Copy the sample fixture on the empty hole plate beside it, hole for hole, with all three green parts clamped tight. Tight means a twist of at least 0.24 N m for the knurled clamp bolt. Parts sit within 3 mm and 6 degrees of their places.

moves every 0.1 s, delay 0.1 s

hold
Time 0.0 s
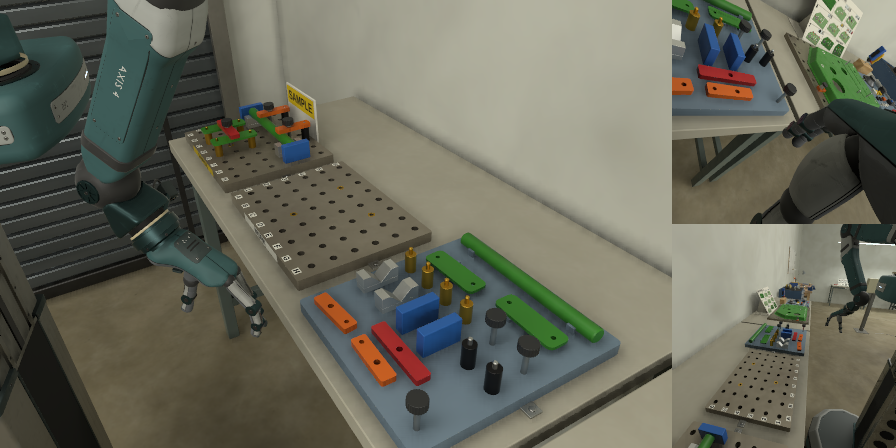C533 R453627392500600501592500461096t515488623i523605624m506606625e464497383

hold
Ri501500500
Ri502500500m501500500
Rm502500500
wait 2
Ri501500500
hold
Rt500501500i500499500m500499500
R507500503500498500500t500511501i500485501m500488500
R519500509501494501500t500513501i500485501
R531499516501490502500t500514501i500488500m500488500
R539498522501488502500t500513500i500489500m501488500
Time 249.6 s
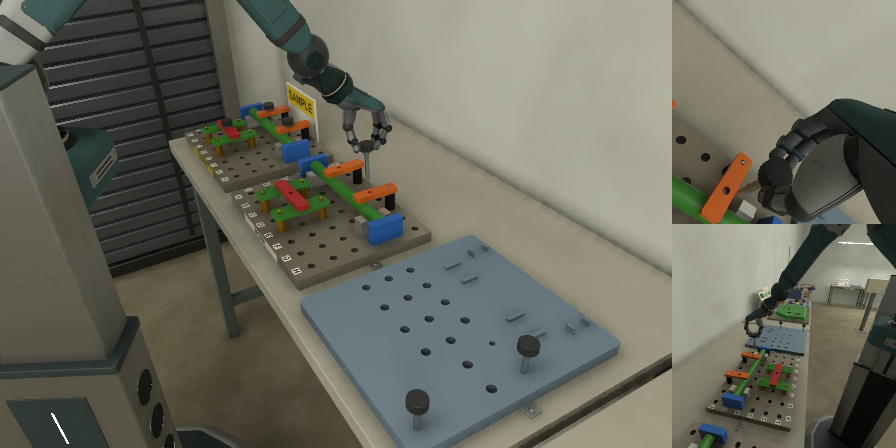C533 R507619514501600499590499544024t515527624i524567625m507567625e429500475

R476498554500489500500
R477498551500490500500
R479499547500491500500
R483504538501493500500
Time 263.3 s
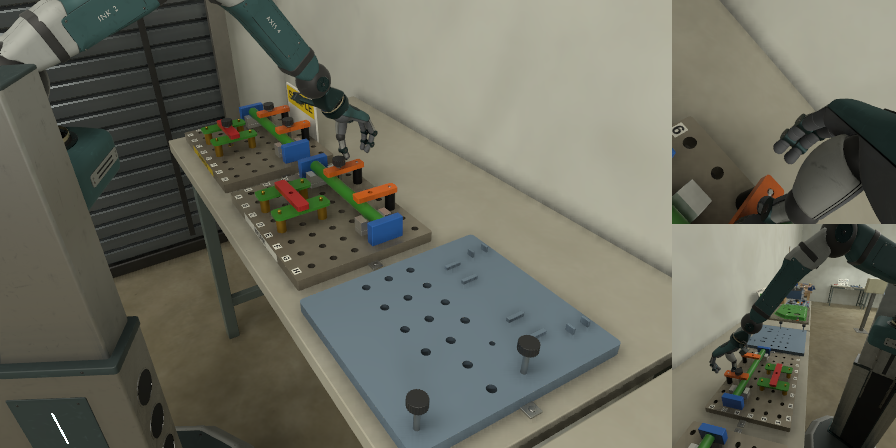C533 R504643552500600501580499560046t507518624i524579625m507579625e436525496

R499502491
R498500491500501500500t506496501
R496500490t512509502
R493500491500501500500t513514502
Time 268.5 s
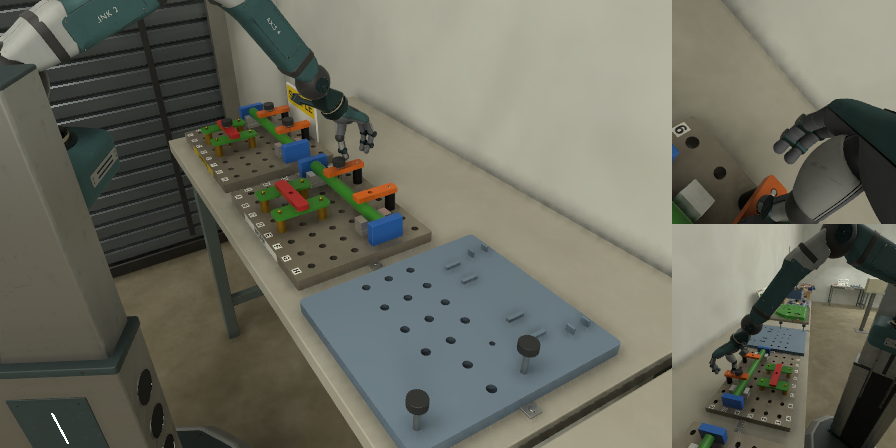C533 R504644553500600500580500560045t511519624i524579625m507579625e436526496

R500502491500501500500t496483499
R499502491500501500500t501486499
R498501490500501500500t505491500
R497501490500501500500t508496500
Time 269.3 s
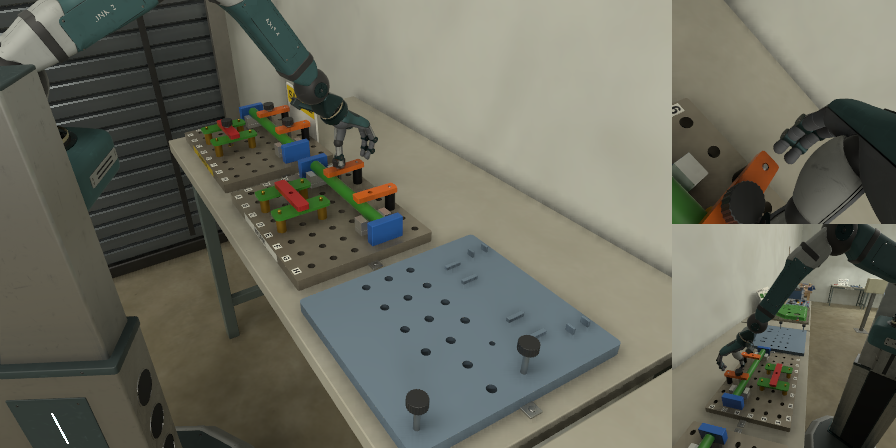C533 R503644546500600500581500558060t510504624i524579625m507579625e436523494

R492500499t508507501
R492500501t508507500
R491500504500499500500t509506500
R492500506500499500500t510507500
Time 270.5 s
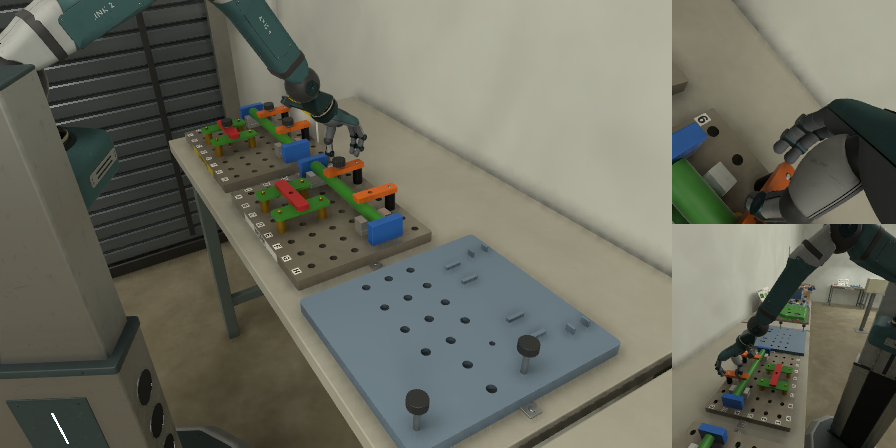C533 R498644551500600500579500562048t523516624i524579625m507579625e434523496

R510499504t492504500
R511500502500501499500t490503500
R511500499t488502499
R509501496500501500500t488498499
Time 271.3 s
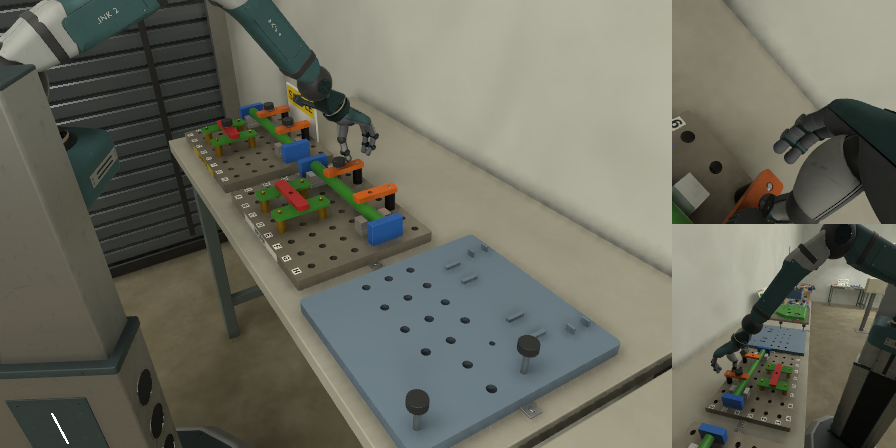C533 R505644550500600500581500559044t510520623i524579625m507579625e436526495

R498501491500501500500t501491501
R496501491500501500500t503491501
R494501491t504491501
R492501492t506491501
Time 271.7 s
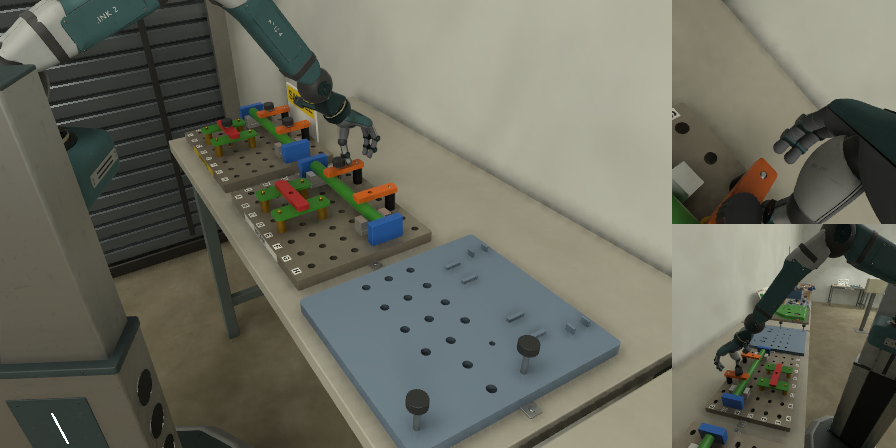C533 R505644548500600500581500558047t509518624i524579625m507579625e436525494

R492500494t507492501
R490501496t508492501
R490500499t509495500
R491500501500499500500t510498500
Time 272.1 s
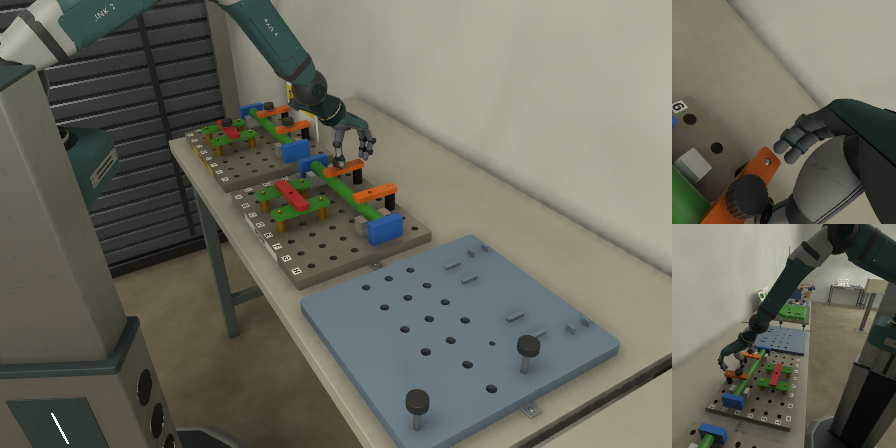C533 R502644545500600500581500558054t510510624i524579625m507579625e436523494

R492500503t509502500
R493500505500499500500t506505500
R496500506500499500500t503507500
R497500507500499500500t501508500
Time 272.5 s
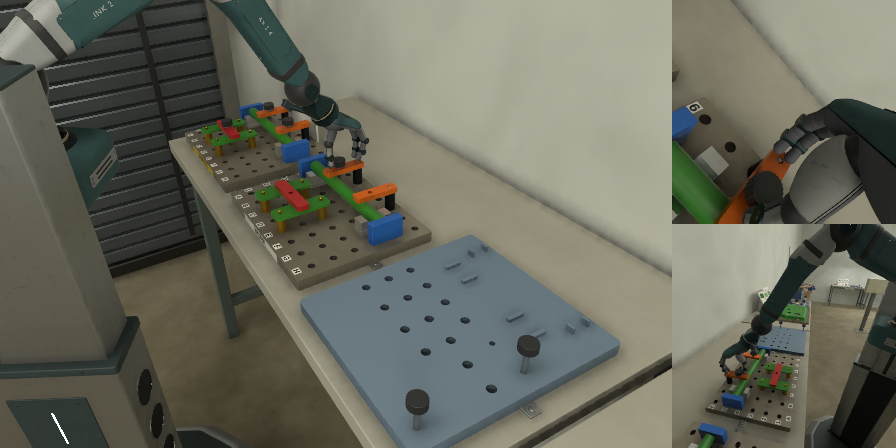C533 R498644546500600500580500560057t519507624i524579625m507579625e434521494

R499500508500499500500t500508500
R501500509500499500500t499509500
R503500510500499500500t498510500
R505500510t497511500
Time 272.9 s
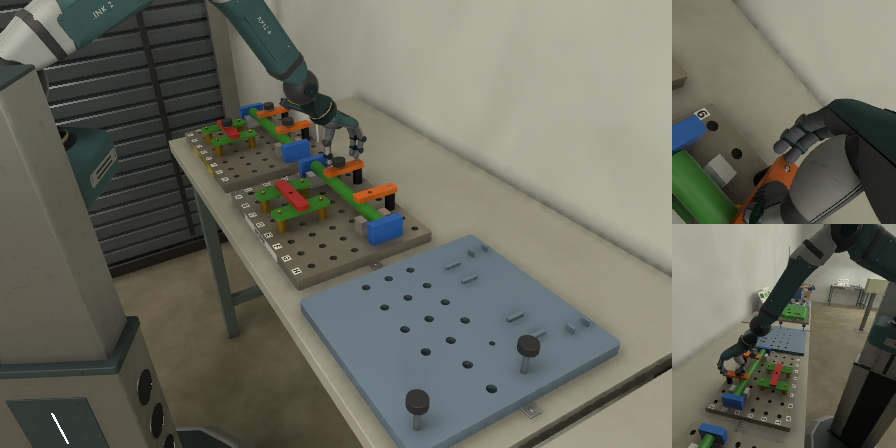C533 R497645549500600500579500561056t519508624i524579625m507579625e434522496

R508500509t497513500
R508499507t496513499
R505499509500499499500t494514499
R499499512500497499500t492512499
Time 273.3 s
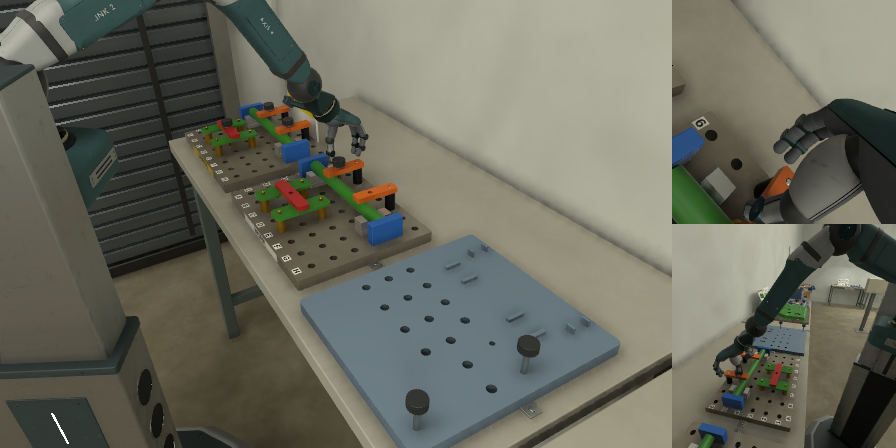C533 R498645552500600500579500561052t521512625i524579625m507579625e434524497

R492500511498493498500t492507499
R487500508496490496500t498497500
R484499503495488495500t501493500
R485499498495488495500t502492501
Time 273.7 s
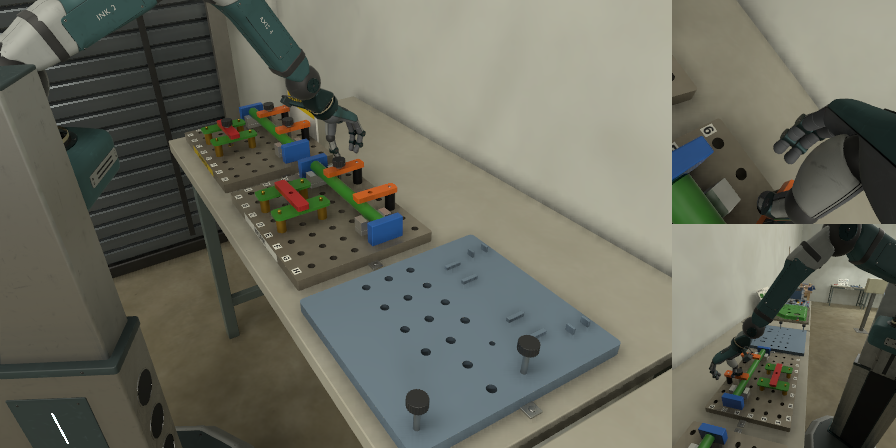C533 R497644556503600497573500568042t513522624i524579625m507579625e433524499

R487500494495490495500
R489501491495490495500
R491500489495491494500
R494500489496491494500
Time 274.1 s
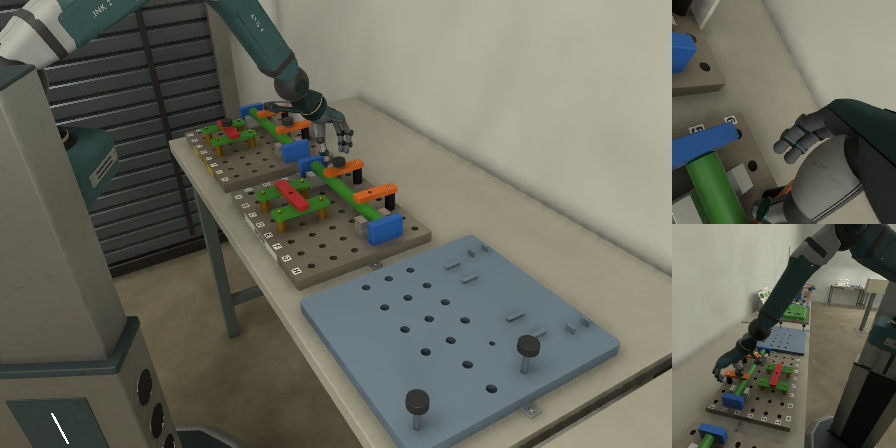C533 R491644553513599491560500580050t515515625i524579625m507579625e430520498

R497500488496492494500
R500501488496492494500
R502500489496492493500
R503500490496492493500
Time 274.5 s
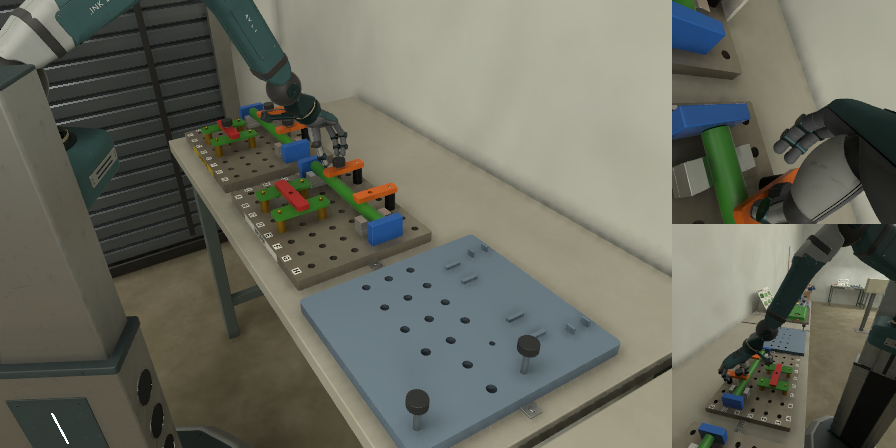C533 R490644548522597487552499586050t515514625i524579625m507579625e430519497

R504500491496492493500
R504501493496492493500
R504501495496492492500
R504500496496492492500
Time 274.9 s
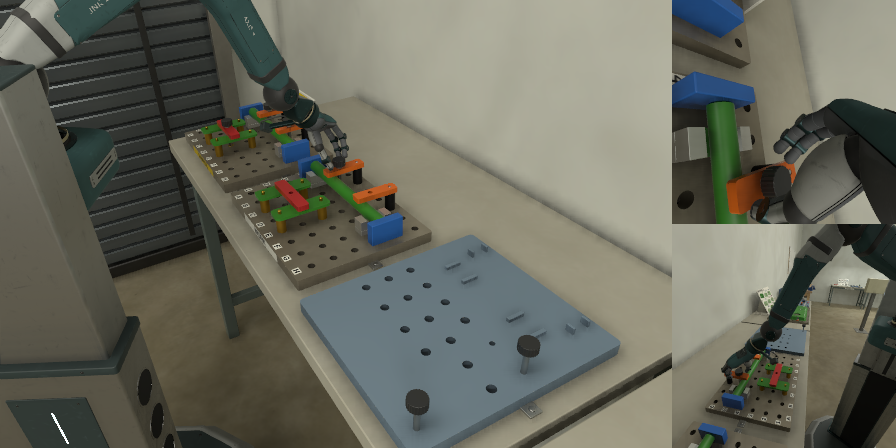C533 R492644545534593485541500591050t515514625i524579625m507579625e431518496

hold
hold
hold
Rt500506500i500495500m500495500
hold
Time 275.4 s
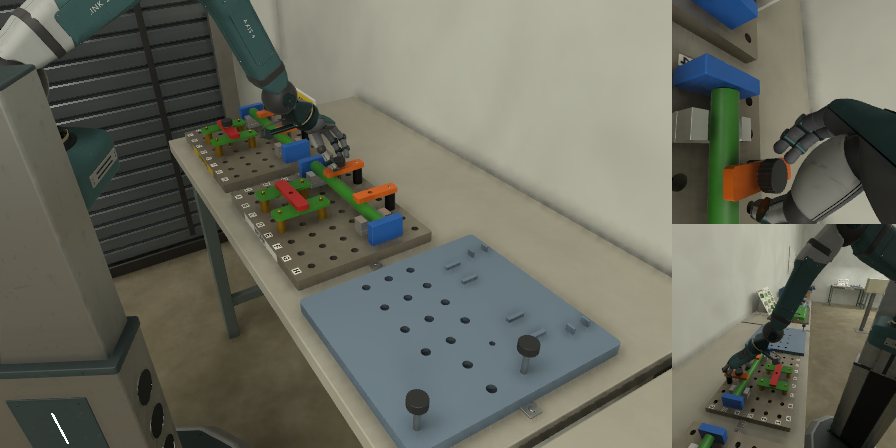C533 R493644544542590485535500594050t515514625i524579625m507579625e431519496

Rt500506500i500495500m500495500
Rt500505500i500495500m500495500
Rt500505500i500495500m500495500
Rt500505500i500495500m500495500
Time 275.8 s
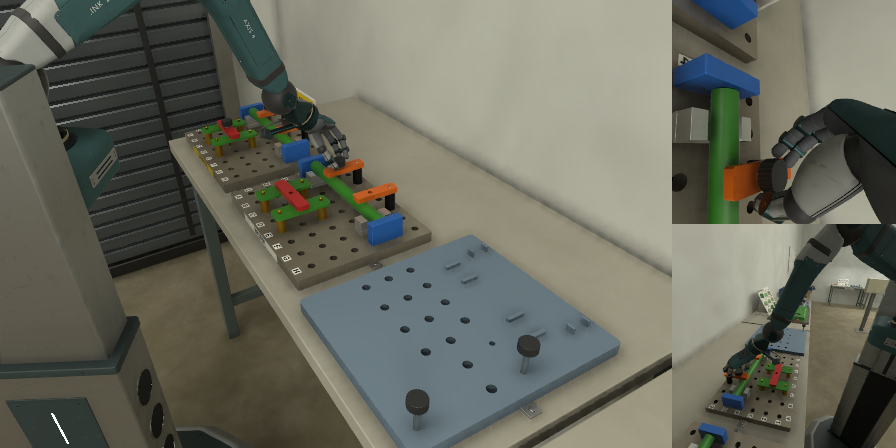C533 R493644544542590485535500594037t515521625i524573625m507573625e431519496

Rt500505500i500495500m500495500
Rt500506500i500495500m500495500
Rt500502500i500499500m500499500
R501500500502504504500t501515495i499494498m499494497
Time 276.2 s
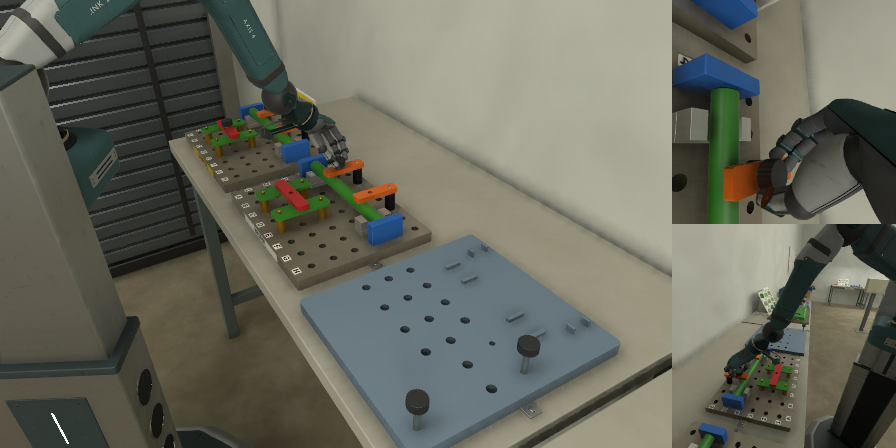C533 R493644544542590485535500594027t515525625i524568626m507567626e431519496

R502500500504509508500t503529489i498487496m499487494
R502499500506513510500t505539483i497481494m499482492
R503499500506514511500t506537484
R503499500506515511500t507538484i497482494m499482493
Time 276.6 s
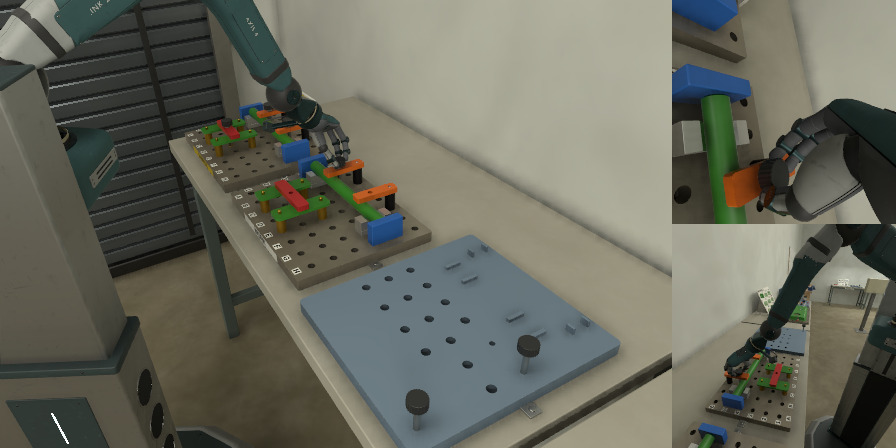C533 R493644544529595485547499588023t513528624i524566625m506566625e432519496

R503499499507515510500t508538483
R503499498507515509500m500483493
R503499498507515509500
R503499498508516508500
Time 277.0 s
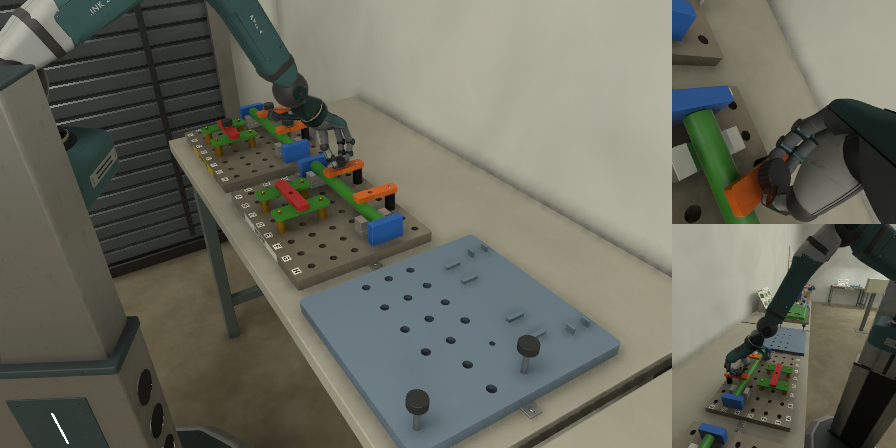C533 R494644544512599490565500576023t511528624i524566625m506565624e432519495

R502499498509516508500
R502499498509516507500
R502500498509516507500t512537483
R502500498509516506500
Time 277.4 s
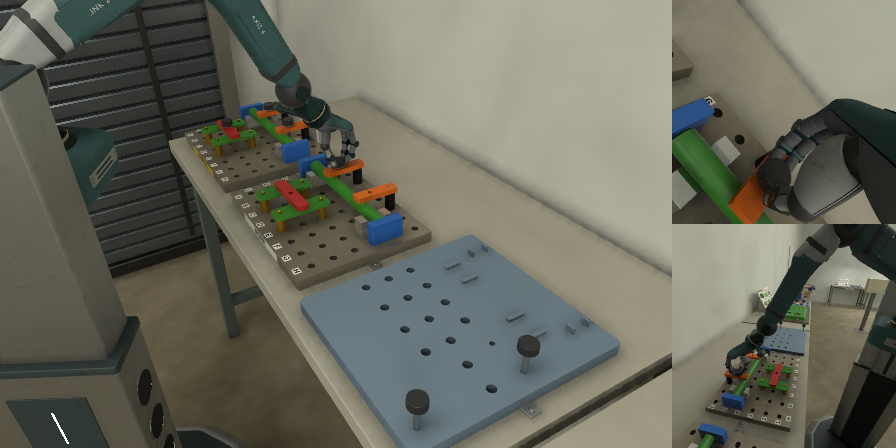C533 R494644544501600501580499560022t510528624i524566625m507565624e433519494

R501500497510516506500
R501500498510516505500
R501501498511516505500t514537483i497482493
R500501497511515504500
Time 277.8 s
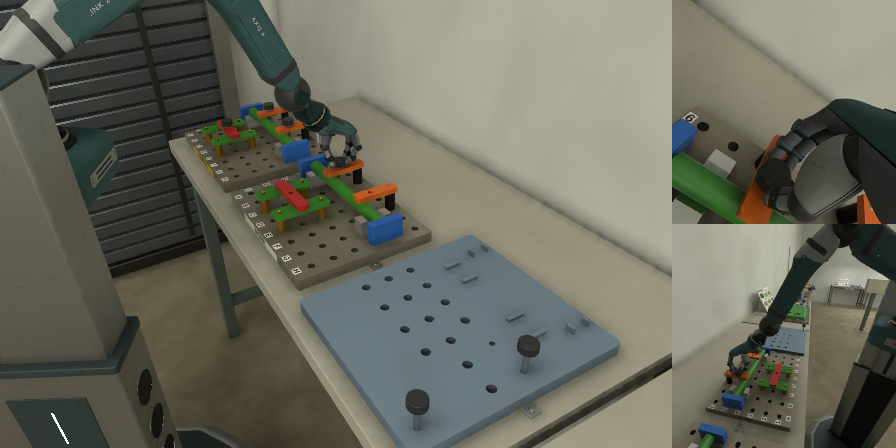C533 R494644543494598518593499537022t509529624i524566625m507566625e434519493

R500501497512515504500
R500501498512515504500t516537483i496481493
R500501498513514503500
R500502498512513502500
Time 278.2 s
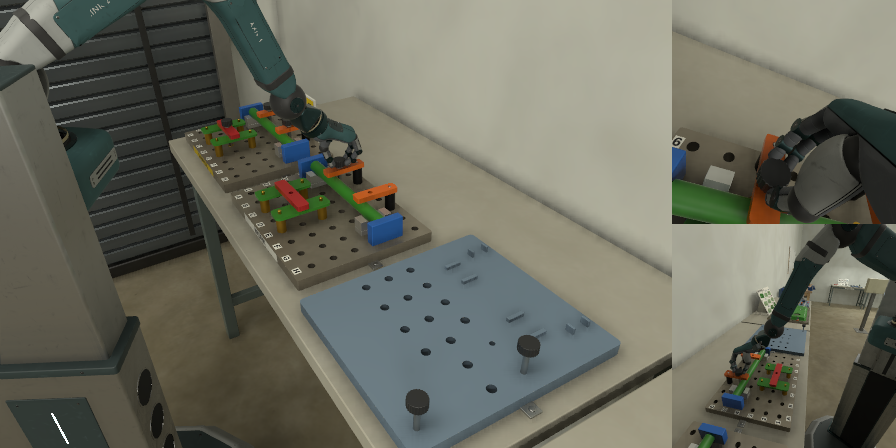C533 R494644543494594533598499520021t508530623i524566625m507566625e434519492

R500502498510510502500t519536483i497480492m499481492
R500502500
R500501501502502501500
Rt520535484i496479492
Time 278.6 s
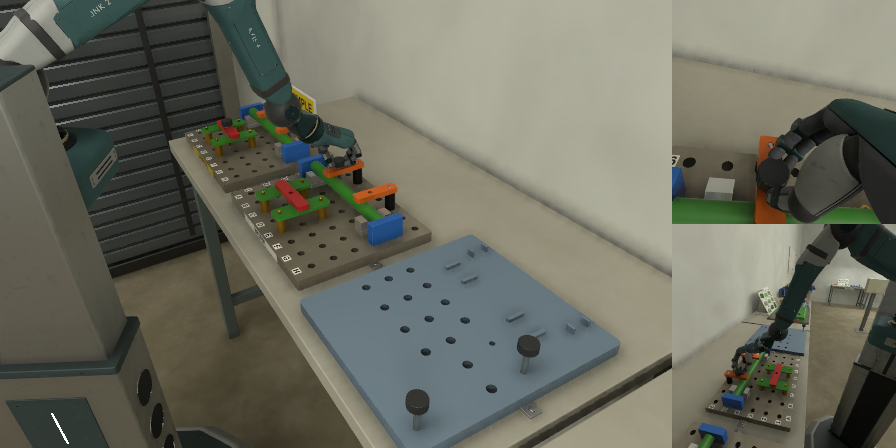C533 R494644542496590543600500509021t508531623i525567625m507566625e435520492

hold
Rt515527490i496484495m498485494
Rt506510498i499494498m499495498
Rt500499500i501501500m500501500
Rt501497500i501503500m501503500
Rt502495500i500505500m501505500
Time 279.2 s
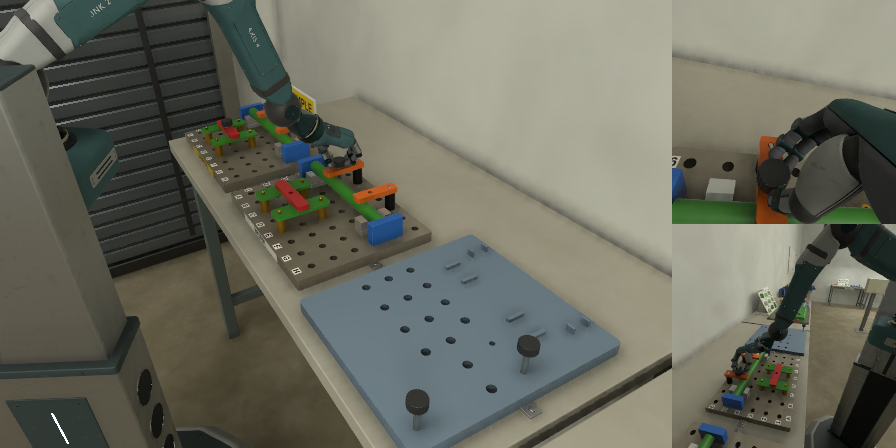C533 R494644543496590543600500508024t506529623i525569626m507568625e435519492

R500501500t506486501i499512500m500513500
R500500499500500500500t508485501i499507500m499512500
Rt506492501m499505500
Rt503499501m499499500
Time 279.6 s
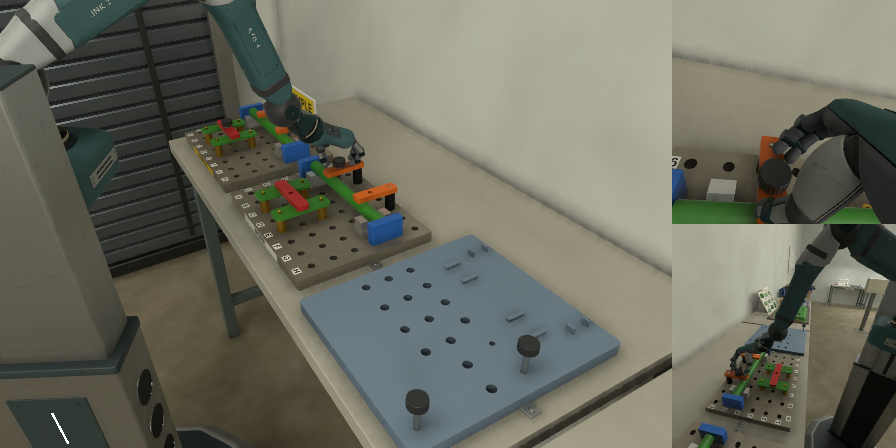C533 R494644543496590543600500508049t513515624i525578626m507580625e435520492

Rt501502500m500497500
R501500500
R501500501496496499500
R500500501492491498500
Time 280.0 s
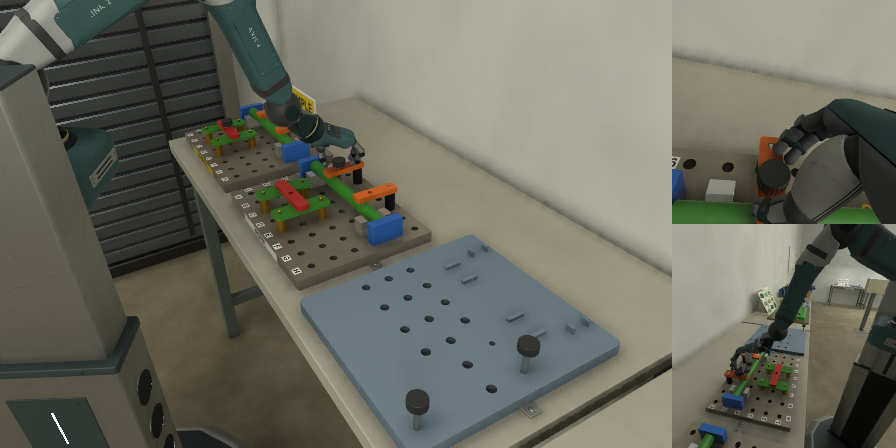C533 R494644543496591542599500510046t515516624i524578626m507578625e435520492

R500499502489488497500
R500499503488487497500
R500499503488486497500
R500499503488485497500
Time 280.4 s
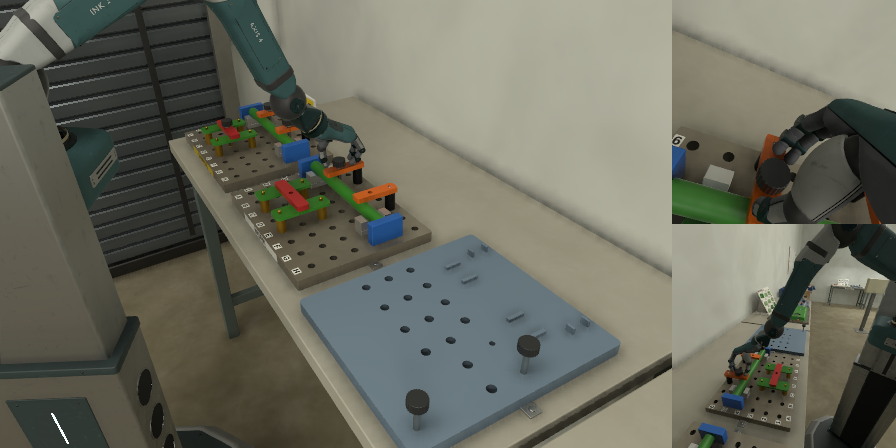C533 R494644543494596527597499526046t515516624i524578626m507577625e434519492

R500499503489485496500
R500499502489485496500
R500499502490485495500
R499499503491485494500
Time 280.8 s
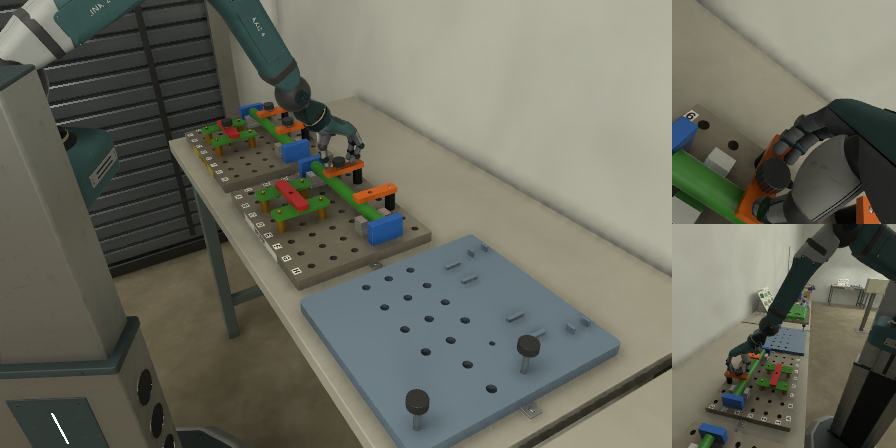C533 R494644543497600508587499549046t515516624i524578626m507577625e434519493

R498500502491485494500
R499500502491485494500
R499500502491485494500
R499500502492485493500
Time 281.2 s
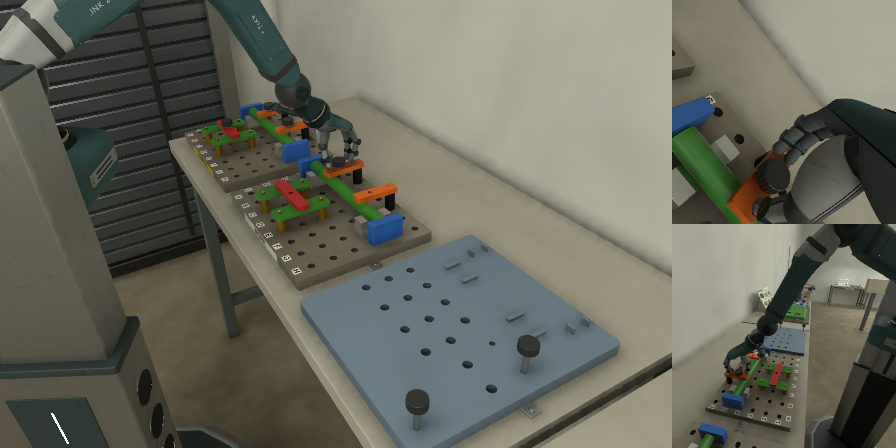C533 R494644544504600497576499565046t515516624i524578626m507577625e433519494

R498500502492485492500
R498500501493485491500
R498500501494485490500
R497501501494486490500
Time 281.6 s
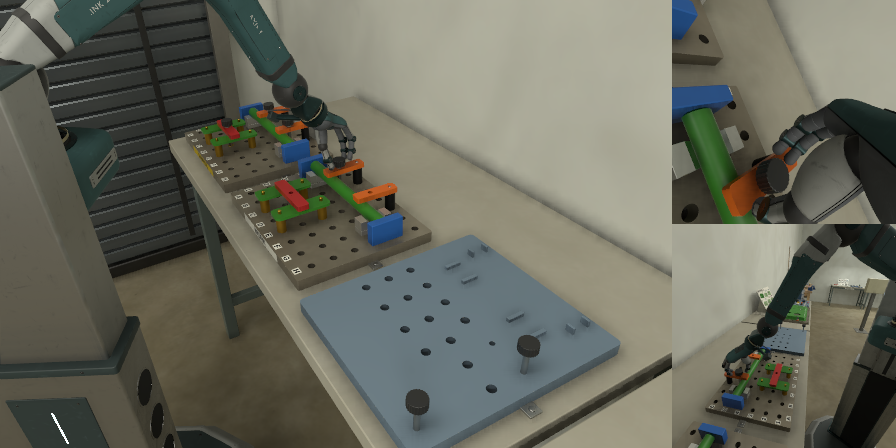C533 R494644544520597488557498582046t515516624i524578626m507577625e432519495

R497501501494486490500
R498501500493486490500
R498501500494487490500
R498501500495489492500
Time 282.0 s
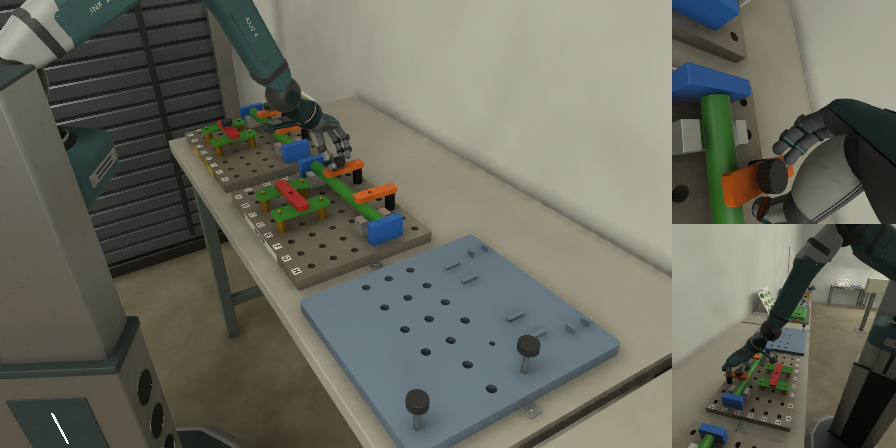C533 R494644544535592485542499591046t515516624i524578626m507577625e432519496

R498500500497494495500
hold
hold
R500500500500500500500
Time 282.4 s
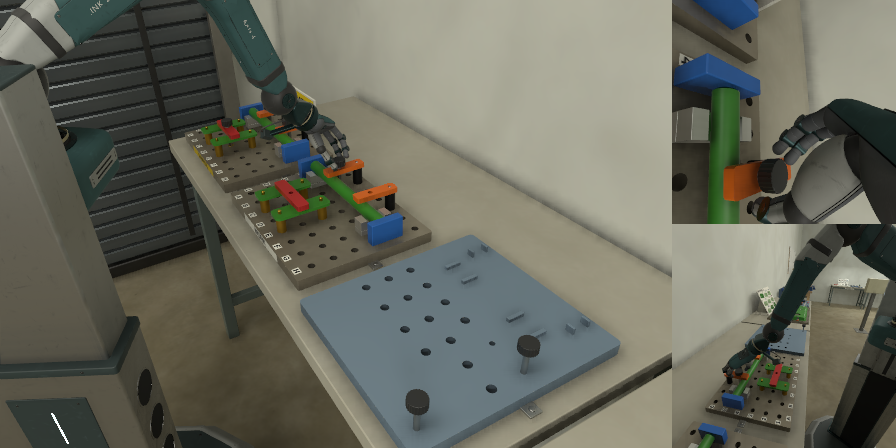C533 R493644544542589485534500594046t515516624i524578626m507577625e431519496

Rt500504500i499494500m500495500
hold
Rt500504500i500494500m500495500
Rt500503500i500494500m500495500
Rt500503500i500494500m500495500
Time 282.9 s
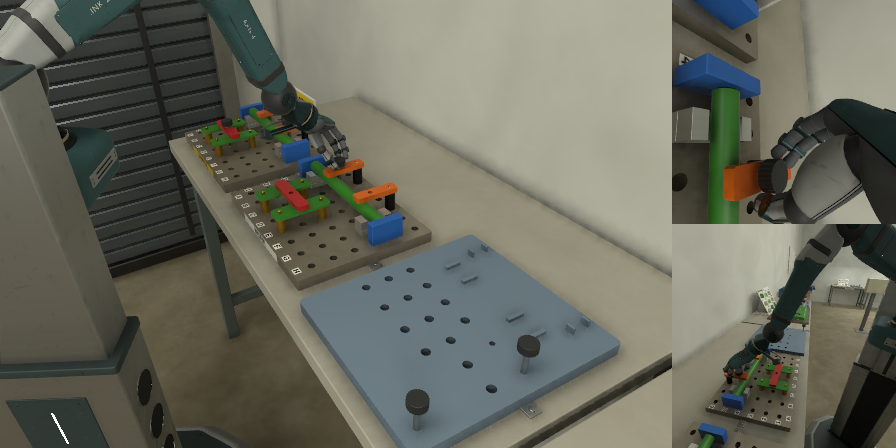C533 R493644544542589485534500594035t515521624i524570626m507571625e431519496

Rt500504500i500494500m500495500
Ri500499499m500495500
R500500500t500504500m500495500
Rt500504500m500500499
Rt500506499i499496499m500496498
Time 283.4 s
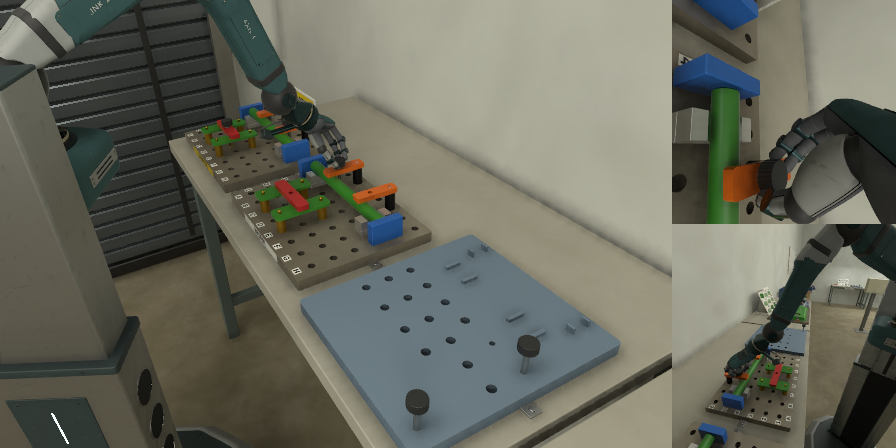C533 R493644544542589485534500594028t515525624i524568625m507567626e431519496

Rt502520495i498488498m499489496
Rt503532488i498482495m499482493
R500500500500501501500t503533487
R501499499502505504500t502525491i498487496m499487495
R502499499504509508500
R502499500505512510500t503526491i498486496m499486494
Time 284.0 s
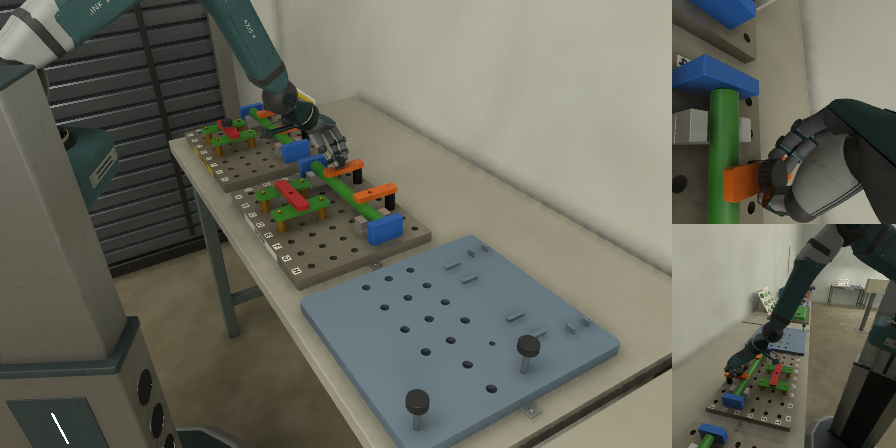C533 R493644544539591485537500593024t515527624i524566625m506565625e431519496

R503499499506514511500t505530489i498485495m500485493
R503499498506515511500t507534486i498484494m500483492
R503499498507515510500t508536485i497484494
R503499497507515509500
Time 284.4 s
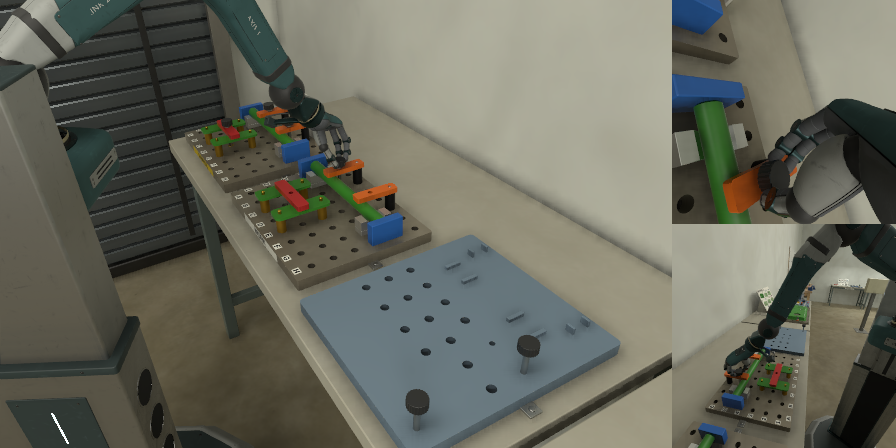C533 R494644544522597486554499584023t511526624i524564625m507565624e432519495

R503499497507516509500t511536485
R503499497508516509500
R503499496508516508500
R503499496508516507500t516535485m498482493
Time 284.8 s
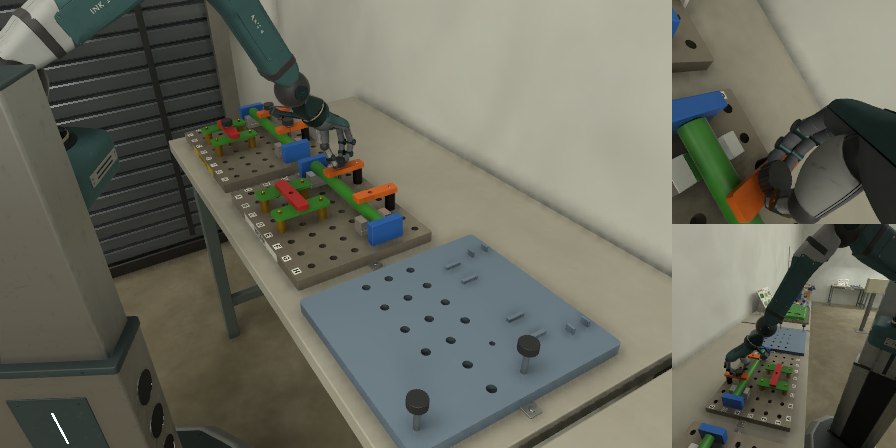C533 R494644544507600493571499570022t507527623i525563625m507565624e433519495

R502499496509516507500
R502499496510517507500
R502499496510517506500t519534485i496484494m498481492
R501500496510516505500
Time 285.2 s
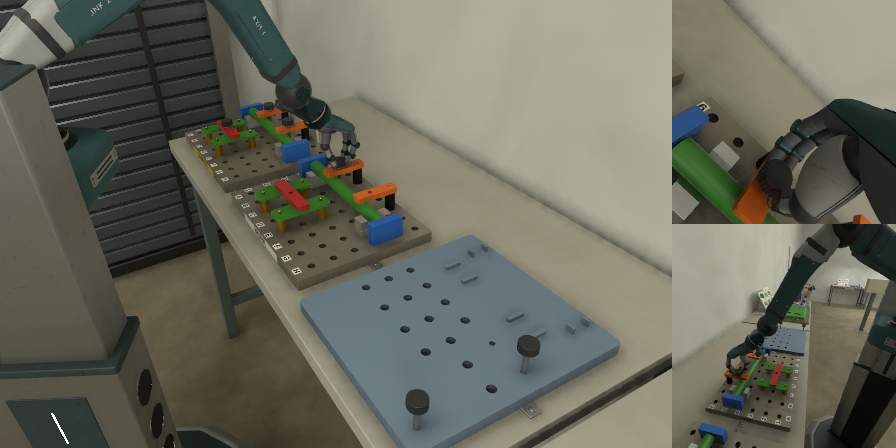C533 R494644544497600506585499553021t505529623i525564625m507566625e433519494

R501500495510516505500t521534485i497483493
R501500496511516505500
R500500497512516504500t522532485i496481492
R500500497513515503500
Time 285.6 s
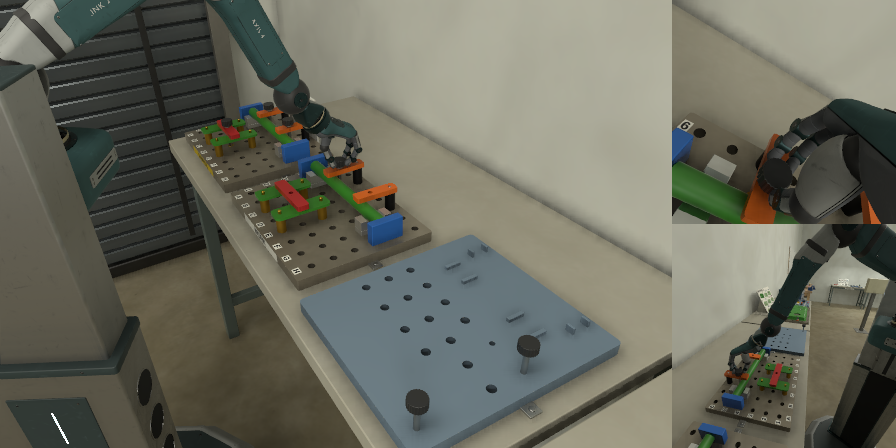C533 R494644543493597521594500533019t506531622i526565625m505565625e434519493

R500501497513515502500t523532486i495480492
R500501497512513502500
R500501498510510502500t524531485i495478491
R500501500506506501500
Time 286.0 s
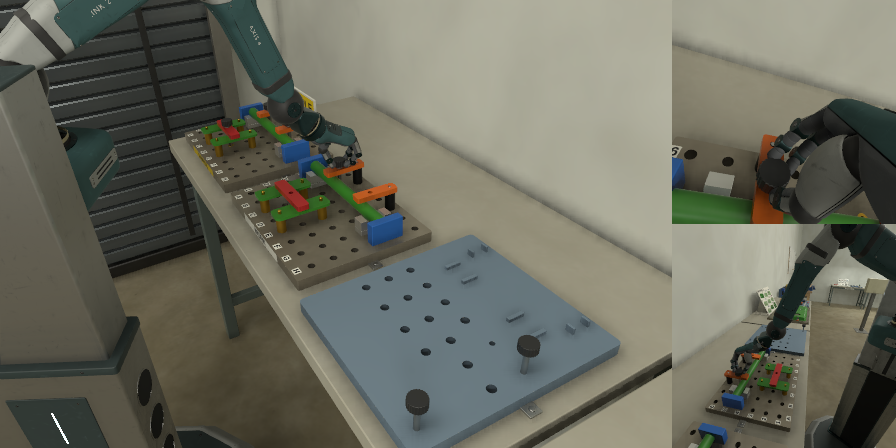C533 R494644543496592539599499514018t506532622i526566625m504564624e435519492

hold
Rt524530486i495476490
hold
R500500502t514523492i495481493m501488495
Rt507508498i497494498m500496498
